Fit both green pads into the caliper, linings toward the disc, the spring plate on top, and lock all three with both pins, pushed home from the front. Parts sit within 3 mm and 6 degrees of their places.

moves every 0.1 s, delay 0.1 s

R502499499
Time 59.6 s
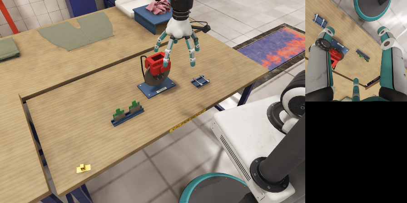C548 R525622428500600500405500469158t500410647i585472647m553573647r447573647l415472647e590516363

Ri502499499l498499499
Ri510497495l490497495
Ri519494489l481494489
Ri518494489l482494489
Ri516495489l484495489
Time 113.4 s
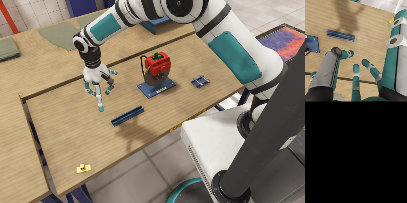C548 R441659407501600500401501512032t500476647i612463630m514519647r486519647l387463629e521544369

R480515455499492501500
R480516456500492500500
R480517456500492500500
R481518455500492500500
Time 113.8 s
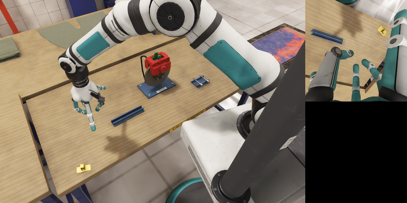C548 R432667389501600500400501500032t500476647i612463630m514519647r486519647l387463629e514548361

R482518456500492501500
R483519457499492501500
R484522458499492501500
R484525459500492501500
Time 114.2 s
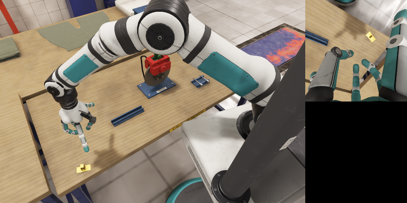C548 R424675370501600500401501488032t500476647i612463630m514519647r486519647l387463629e508554354

R487531461500493500500
R489536465500494500500
R492541473500495501500
R495542480500497501500
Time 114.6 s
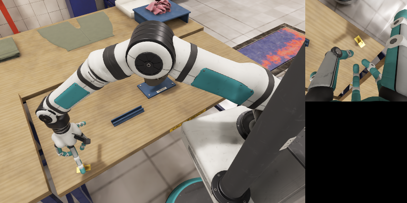C548 R418690354501600500402501478032t500476647i612463630m514519647r486519647l387463629e501565346

R498534487499498501500
R500522492
R501510497
hold
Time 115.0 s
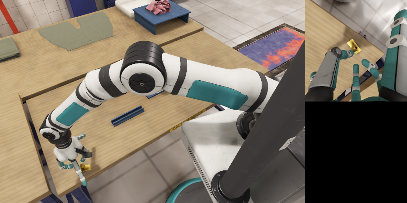C548 R417703349500600500403500476032t500476647i612463630m514519647r486519647l387463629e496575344

hold
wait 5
R501499500t500492500m497496500r503495500
hold
Rr503496500
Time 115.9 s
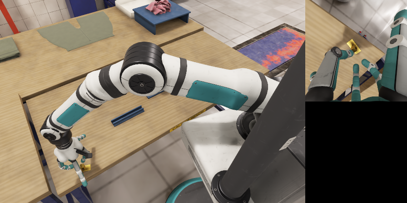C548 R417703349500600499403500476032t500474647i612463630m514519647r486519647l387463629e496576344

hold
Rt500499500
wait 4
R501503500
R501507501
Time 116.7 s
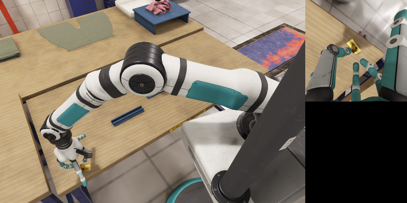C548 R417703349500600499403500476030t500467647i612463630m511515647r489515647l387463629e496576344

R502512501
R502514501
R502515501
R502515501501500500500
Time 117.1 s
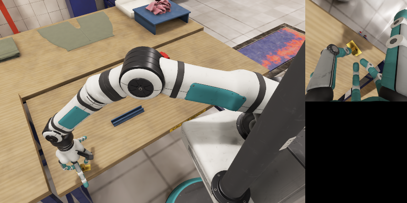C548 R417708350500600499403500476030t500467647i612463630m511515647r489515647l387463629e495579344

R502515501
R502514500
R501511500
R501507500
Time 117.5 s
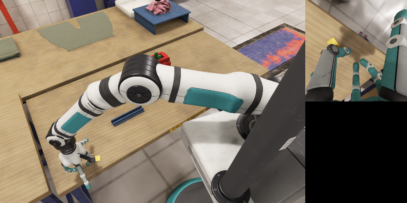C548 R417715350500600500403501476030t500467647i612463630m511515647r489515647l387463629e494585344

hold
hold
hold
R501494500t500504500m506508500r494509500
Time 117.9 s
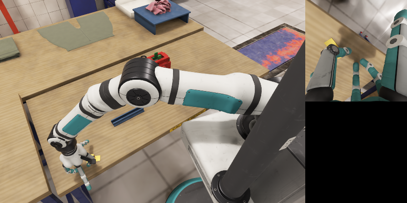C548 R417717351500600500403500476030t500467647i612463630m511515647r489515647l387463629e494586344

R501488500t500501500m508511500r492512500
R501481500t500499500
R503479500500501500500
R505480504500502500500
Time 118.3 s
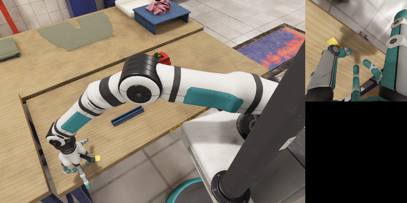C548 R417713351500600500403500476044t500469647i612463630m518524647r483524647l387463629e494583344

R509484509500502500500
R512488514500503500500
R514492516500504500500
R515495517500504500500
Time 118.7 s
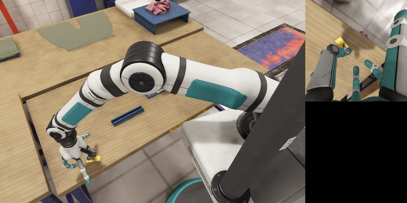C548 R420706354500600500402500479049t500467647i612463630m519526647r481526647l387463629e496575346

R514497516500503500500
R511498512500502500500
R508498508500502500500
R505498504
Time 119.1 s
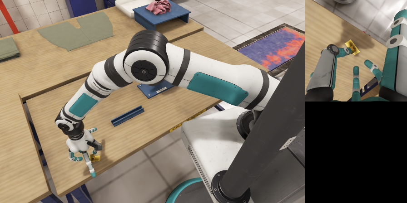C548 R425705361500600500401500484049t500467647i612463630m519526647r481526647l387463629e498571350

hold
R501499499
hold
hold
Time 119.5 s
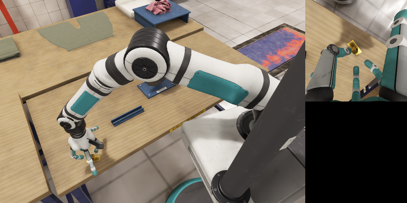C548 R426705362500600500401500485049t500467647i612463630m519526647r481526647l387463629e499571350

hold
R501501500
R501504500
R501507500
R501508500
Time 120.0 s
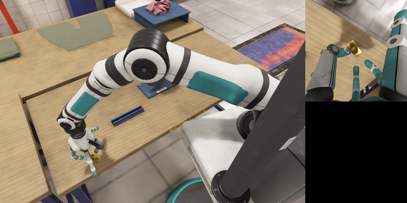C548 R426706362500600500401500485049t500467647i612463630m519526647r481526647l387463629e498571350

R501508500
R500508500
R501508500
R502508500
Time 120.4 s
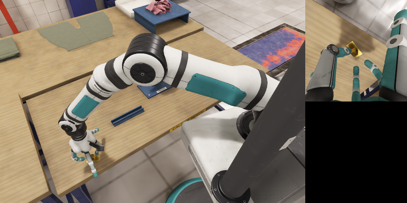C548 R426710362500600500401500485049t500467647i612463630m519526647r481526647l387463629e497575351

R502508500
R501509500
R501509500
R501508499
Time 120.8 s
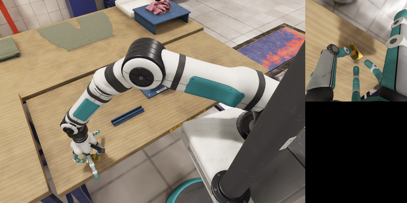C548 R426714362500600500401500485049t500467647i612463630m519526647r481526647l387463629e496578351

R501505499
R501503499
R501501500
hold
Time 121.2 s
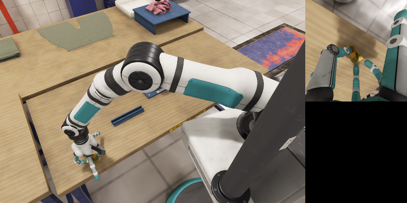C548 R426717362500600500401500485049t500467647i612463630m519526647r481526647l387463629e496580351

hold
hold
Rt500510501m496495501r503495501
hold
Rt500511500m496495501r503495501
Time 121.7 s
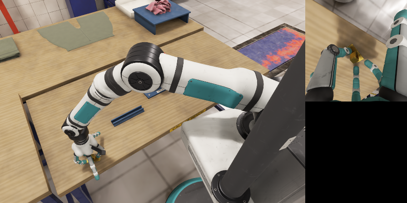C548 R426717362500600500401500485046t500470647i612463630m519525647r482526647l387463629e496580351

Rt500507499m496495501r504495501
Rm496495500r504495500
Rm496495500r504495500
Rm497495500r504495500
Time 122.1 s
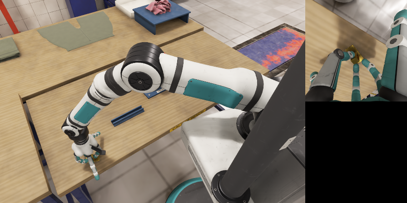C548 R426717362500600500401500485028t500481647i612463630m514519649r486520649l387463629e496580351

Rm497495500r504495500
Rm496494499r504494499
Rm495493498r505493498
Rm494492497r506492497
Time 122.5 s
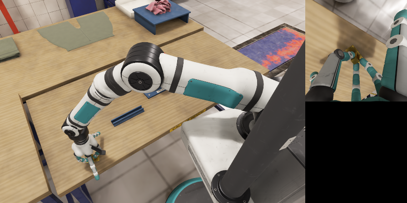C548 R426717362500600500401500485019t500481647i612463630m510513649r490514649l387463629e496580351

Rm494492496r506492496
Rt500490499m495493497r505493497
Rt500492498m495494497r505493497
Rt500491498m496497499r503497499
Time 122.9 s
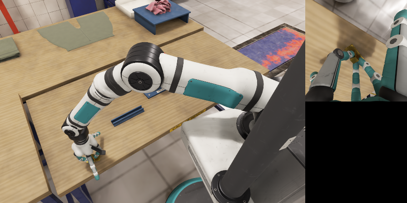C548 R426717362500600500401500485012t500477647i612463630m507507647r494507647l387463629e496580351

Rt500496500m498500500r502501500
Rt500500501m498502500
Rt500503501
Rt500504500
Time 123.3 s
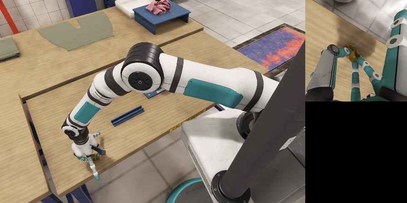C548 R426717362500600500401500485016t500470646i612463630m507505647r493506647l387463629e496580351

hold
Rt500501500m498500499r502500499
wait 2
Rt500509500m496497497r504497497
hold
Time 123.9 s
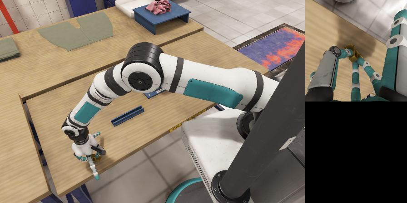C548 R426717362500600500401500485014t500473647i612463630m507506647r493506647l387463629e496580351

hold
Rt500510498
Rt500513496
Rt500516494m495496497r505496497
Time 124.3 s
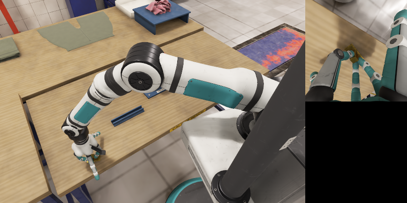C548 R426717362500600500401500485011t500479648i612463630m506507647r494507647l387463629e496580351

Rt500516492m492492493r507492493
Rt500515490m491490492r509490492
Rt500511492
Rt500509493m492490493r508490493
Rt500510492
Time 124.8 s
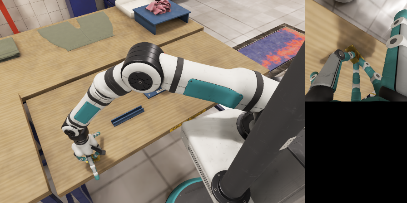C548 R426717362500600500401500485010t500482647i612463630m506509647r494509647l387463629e496580351

hold
hold
R502496499
R502493499
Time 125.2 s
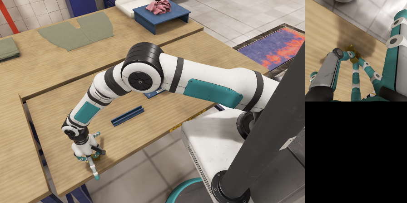C548 R426717362500600500401500485010t500480646i612463630m506507647r494507647l387463629e496580351

R501490499
R501488499
R500486500
R501486500
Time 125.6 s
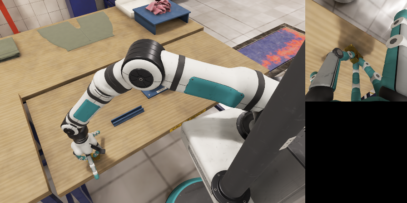C548 R426714362500600500401500485010t500480645i612463630m506507647r494507647l387463629e496578351

R502487500
R501487499
R501487500
R501488500
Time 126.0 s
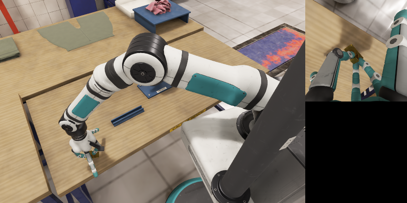C548 R426709362500600500401500485010t500480645i612463630m506507647r494507647l387463629e498573351

R501490500
R502493499
R502496499
hold
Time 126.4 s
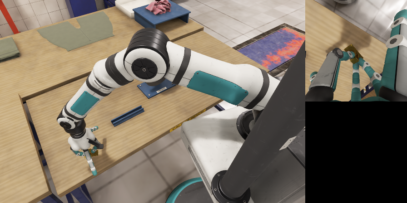C548 R426705362500600500401500485010t500480645i612463630m506507647r494507647l387463629e499571351

hold
R504488504
R507477508500499500500
R510466513500498500500
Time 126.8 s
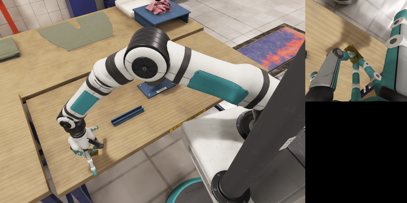C548 R426703363500600500401500485010t500480645i612463630m506507647r494507647l387463629e499569351

R513461517500498500500
R515458520500497500500
R516459521500497499500
R517462523500497499500
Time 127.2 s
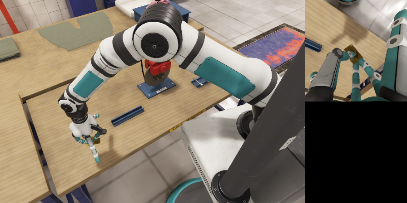C548 R431688370499600500402499481010t500480645i612463630m506507647r494507647l387463629e506557354

R518465525500497499500
R519467527500496500500
R520469529500496500500
R521471532500496500500
